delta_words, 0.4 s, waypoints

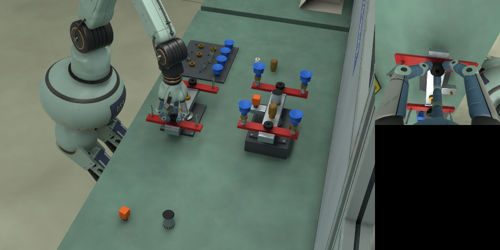R -54 1134 1317, 0 100 0, -76 0 65, 23, tips 0 -19 146, 17 10 146, -17 9 146. Base. Camera 1230, -1 66 75, 100 1 0

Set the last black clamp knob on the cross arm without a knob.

R down 1 ccw 3 open 9t500494500i505503500m495503500 B500500500
